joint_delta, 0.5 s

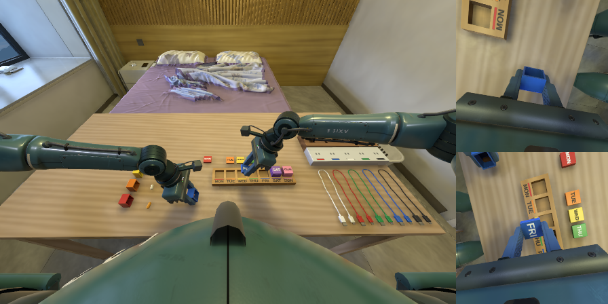R joints 86 40 -104 105 -85 53 -29, 429 -69 108, -1 42 -91, 100 0 -1, 35. L joints 85 49 -115 121 77 -50 164, 348 124 52, 0 -31 -95, -100 0 0, 35. Torso joints 383. Base. Head 0 48. Camera 108 0 549, 67 0 -74, 0 -100 0

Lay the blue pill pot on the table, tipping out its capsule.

R508414478265516611370465 L400401580450398245590465 T499
